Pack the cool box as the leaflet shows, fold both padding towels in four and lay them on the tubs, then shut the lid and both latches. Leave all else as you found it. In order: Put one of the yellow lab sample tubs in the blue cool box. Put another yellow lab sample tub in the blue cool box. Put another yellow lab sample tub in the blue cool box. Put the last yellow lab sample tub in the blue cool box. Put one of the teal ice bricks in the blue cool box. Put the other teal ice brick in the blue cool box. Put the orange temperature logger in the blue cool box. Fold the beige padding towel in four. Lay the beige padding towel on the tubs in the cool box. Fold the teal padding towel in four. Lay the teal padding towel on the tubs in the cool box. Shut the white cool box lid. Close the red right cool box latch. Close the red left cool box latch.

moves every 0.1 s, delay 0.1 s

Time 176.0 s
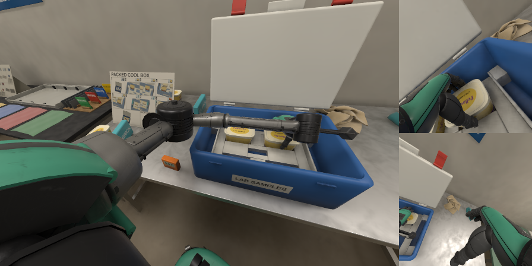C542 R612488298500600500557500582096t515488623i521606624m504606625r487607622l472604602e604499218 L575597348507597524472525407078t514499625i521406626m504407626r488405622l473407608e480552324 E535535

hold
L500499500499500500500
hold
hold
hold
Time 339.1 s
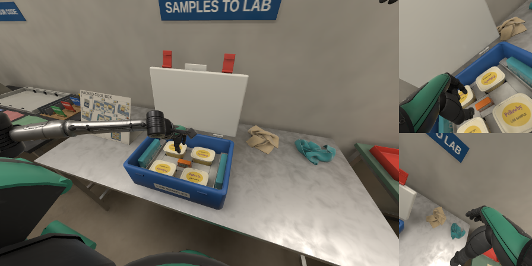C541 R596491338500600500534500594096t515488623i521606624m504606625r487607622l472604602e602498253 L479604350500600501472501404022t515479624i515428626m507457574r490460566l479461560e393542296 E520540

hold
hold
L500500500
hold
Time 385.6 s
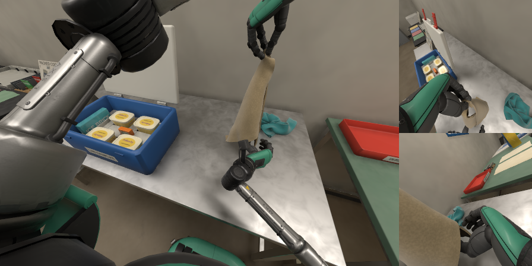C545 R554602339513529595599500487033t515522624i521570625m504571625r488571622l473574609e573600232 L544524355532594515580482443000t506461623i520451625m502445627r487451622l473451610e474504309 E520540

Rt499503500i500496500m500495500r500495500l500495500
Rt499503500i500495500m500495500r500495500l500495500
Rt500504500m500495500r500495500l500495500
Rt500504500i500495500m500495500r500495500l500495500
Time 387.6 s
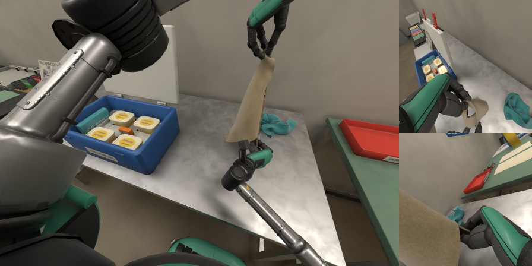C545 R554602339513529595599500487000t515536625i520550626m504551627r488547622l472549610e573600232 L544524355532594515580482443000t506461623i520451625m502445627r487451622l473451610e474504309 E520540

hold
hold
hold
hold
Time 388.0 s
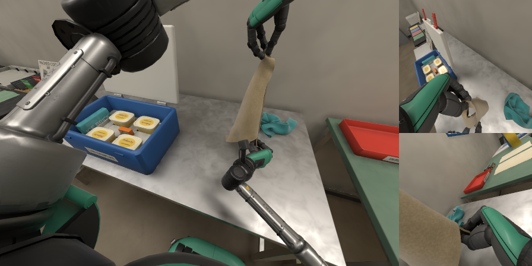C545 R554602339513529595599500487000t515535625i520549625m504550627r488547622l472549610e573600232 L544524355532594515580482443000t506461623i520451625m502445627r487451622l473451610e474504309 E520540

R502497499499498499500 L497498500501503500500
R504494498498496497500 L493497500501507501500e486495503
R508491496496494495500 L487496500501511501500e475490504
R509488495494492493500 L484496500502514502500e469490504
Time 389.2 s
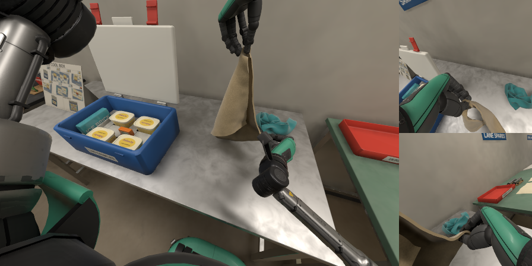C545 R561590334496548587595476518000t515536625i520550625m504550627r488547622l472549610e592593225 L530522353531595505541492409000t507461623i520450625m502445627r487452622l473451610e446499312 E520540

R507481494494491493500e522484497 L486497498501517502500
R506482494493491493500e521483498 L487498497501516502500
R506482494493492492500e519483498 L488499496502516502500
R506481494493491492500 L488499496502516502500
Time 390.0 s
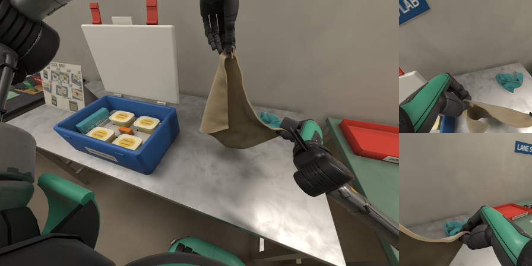C545 R566575329487566574581463546000t516536625i520550625m504550627r488547622l472549610e608579223 L519521350526597497495498400000t507461624i520450626m502445627r487452622l473451610e427505311 E520540

R504480495493491492500 L489499496502516500500
R502479494493491492500 L489500495503516499500
R502479494493491492500 L488501495503517499500
R502480494493491493500e512479500 L488501495503517499500
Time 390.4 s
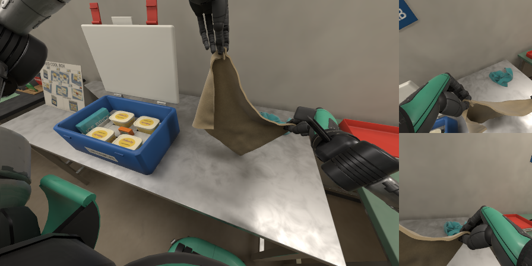C545 R567568326486574566569460560000t516536625i520550625m504549626r488547622l472549610e613572222 L514521349525597495472502404000t508461624i520449626m502445627r487452622l473451610e419509310 E520540

R502479494494491493500e511478501 L489501495503516498500
R502478494494491492500 L490502494503516498500
R502477493493491492500 L491502493503517498500
R501477493493491492500 L490503493503517499500
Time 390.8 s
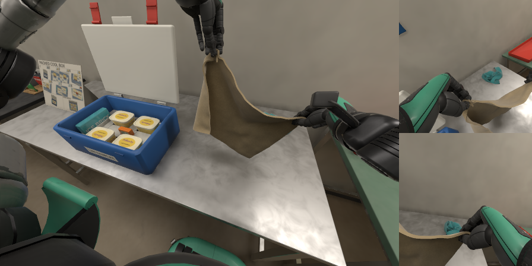C545 R568559324487581557557459572000t516536625i520550625m504549626r488547622l472549610e618563223 L509521346525597494450507413000t508461624i520449626m502446627r487453622l473451610e412514308 E520540

R500478492493491493500 L490503494503516499500
R499478491493491493500 L490504495502516498500
R499476491493491493500 L490503494502516498500
R499476491493491492500 L490503494503517499500
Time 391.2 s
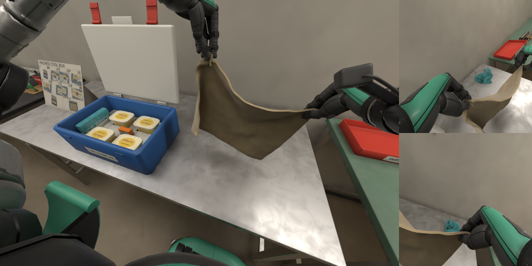C545 R568550320489588547542461582000t516536625i520550625m504549626r488547622l472549610e620557224 L506523344525596492432512428000t509461624i520449626m502446627r487453622l473451610e406518305 E520540

R500474491494491492500 L490503493503517499500
R500474490494491492500 L490504493503517498500
R499474491493491493500 L490505493503516498500
R498475491493491493500 L491506493503516499500
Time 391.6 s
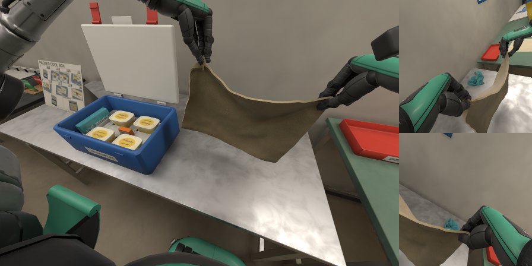C545 R568540315494592538527465590000t516536625i520550625m504549626r488547622l472549610e621551228 L501525341525596490417517447000t509461624i520449626m502446627r487453622l473451610e402522303 E520540

R498474491493491493500 L492506493503516499500e493504496
R498474491493492492500 L493506493502516499500e495504497
R498478492495493494500 L494505494502513499500e495502497
R498486494496495496500 L495505495501510499500e497503498
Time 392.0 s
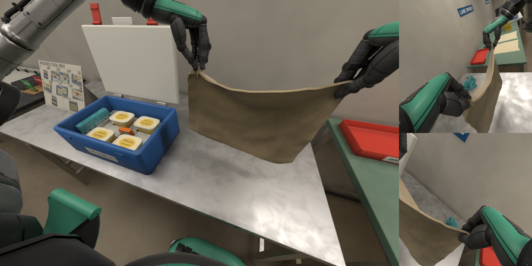C545 R568530312500596528513472595000t516536625i520550625m504549626r488547622l472549610e620544235 L498527338524596489408520467000t509461624i520448626m502446627r487453622l473451610e399525301 E520540

R499492497498497498500 L498501497501506499500e499502499
hold
R500499500
hold
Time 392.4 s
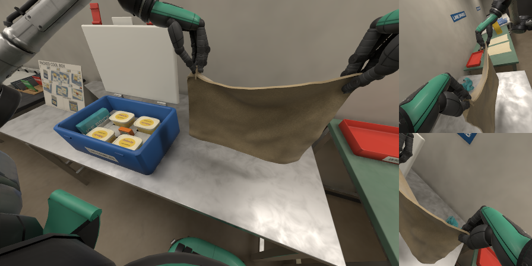C545 R567528310502597526508474596000t516536625i520550625m504549626r488547622l472549610e619542238 L498528337525596488406521474000t510461624i520448626m502446627r487453622l473451610e399526301 E520540

hold
hold
hold
hold
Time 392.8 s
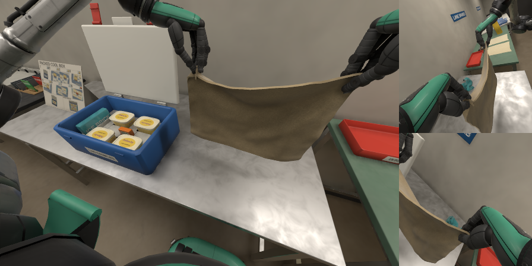C545 R567527310502597526508474596000t516536625i520550625m504549626r488547622l472549610e619542238 L498528337525596488406521474000t510461624i520448626m502446627r487453622l473451610e399526301 E520540

hold
hold
hold
hold
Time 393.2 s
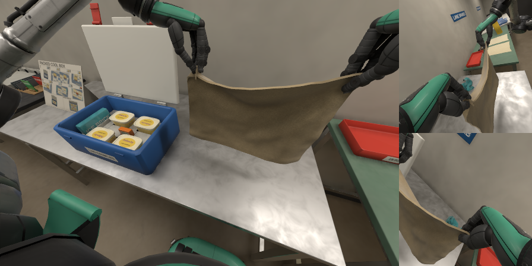C545 R567527310502597526508474596000t516536625i520550625m504549626r488547622l472549610e619542238 L498528337525596488406521474000t510461624i520448626m502446627r487453622l473451610e399526301 E520540

hold
hold
hold
hold
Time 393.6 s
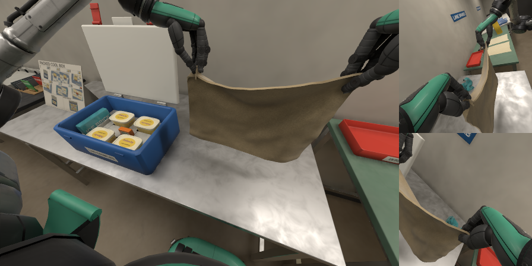C545 R567527310502597526508474596000t516536625i520550625m504549626r488547622l472549610e619542238 L498528337525596488406521474000t510461624i520448626m502446627r487453622l473451610e399526301 E520540

hold
hold
hold
hold
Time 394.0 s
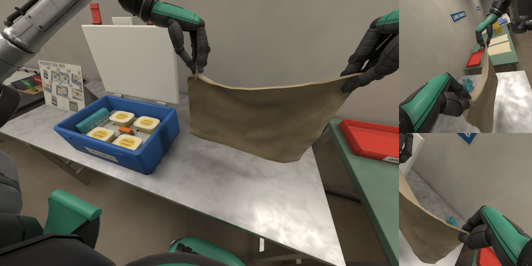C545 R567527310502597526508474596000t516536625i520550625m504549626r488547622l472549610e619542238 L498528337525596488406521474000t510461624i520448626m502446627r487453622l473451610e399526301 E520540

hold
hold
hold
hold
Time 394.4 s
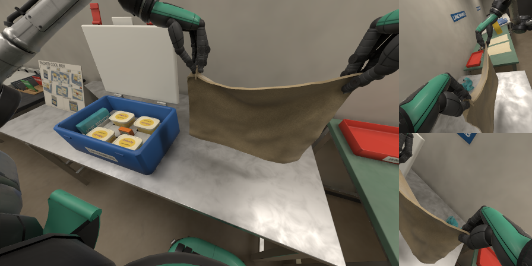C545 R567527310502597526508474596000t516536625i520550625m504549626r488547622l472549610e619542238 L498528337525596488406521474000t510461624i520448626m502446627r487453622l473451610e399526301 E520540

hold
hold
hold
R500505497 L499505497
R499511495 L498511494
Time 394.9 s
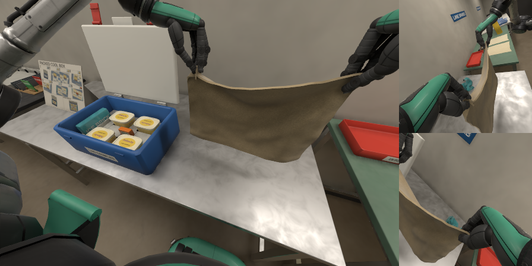C545 R567527310502597526508474596000t516536625i520550625m504549626r488547622l472549610e619542238 L498528337525596488406521474000t510461624i520448626m502446627r487453622l473451610e399526301 E520540

R498519493 L496519491
R498524492 L495523490
R498527493 L496526492
R499527495 L497527494
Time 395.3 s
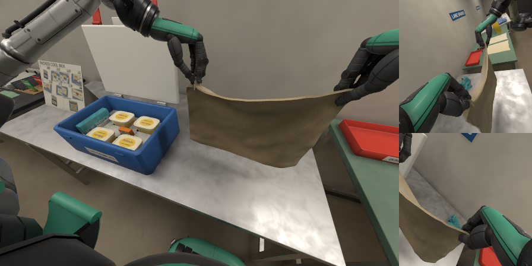C545 R567535308502597526508474596000t516536625i520550625m504549626r488547622l472549610e621545233 L496535334525596488406521474000t510461624i520448626m502446627r487453622l473451610e395528297 E520540

R499528496 L498527495
R500529497 L498527496
R500528497 L498527497
R501527498e503503480 L499527499
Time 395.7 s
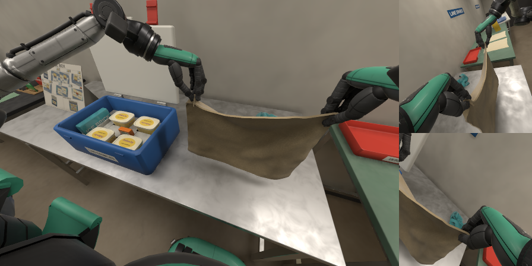C545 R566546306502597526508474596000t516536625i520550625m504549626r488547622l472549610e622549225 L495546332525596488406521474000t510461624i520448626m502446627r487453622l473451610e391531293 E520540

R501526500e502502483 L500527502
R502527503 L501526505
R503526507 L502525508
R505525511 L503524511500500501500
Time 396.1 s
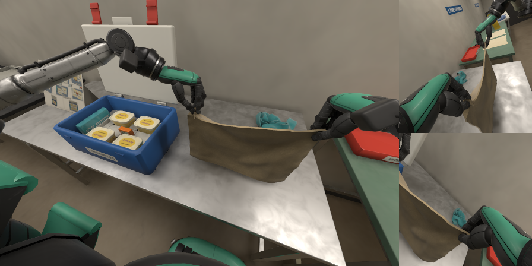C545 R567557306502597526508474596000t516536625i520550625m504549626r488547622l472549610e623551218 L495557333525596488406521474000t510461624i520448626m502446627r487453622l473451610e390533292 E520540

R505523515500501500500 L504522514501500501500
R505522517 L505521516501501502500
R505521518500502500500 L506521517501502504500e511502513
R506520518500504499500 L508520518502503505500
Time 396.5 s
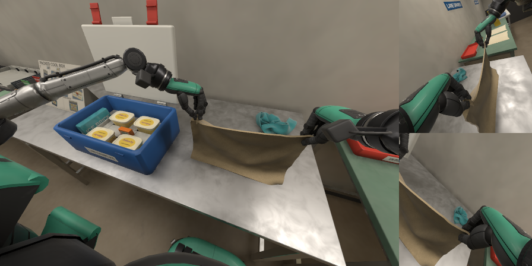C545 R569567312502597525509475596000t516536625i520550625m504549626r488547622l472549610e622555217 L497567338523597488405520475000t510461624i520448626m502446627r487453622l473451610e392536295 E520540

R507518519500504500500 L509517519503503505500
R508517519500504500500 L509516520502503504500
R508516519501503500500 L509515520502503504500
R507515520501503500500 L509516519502503504500
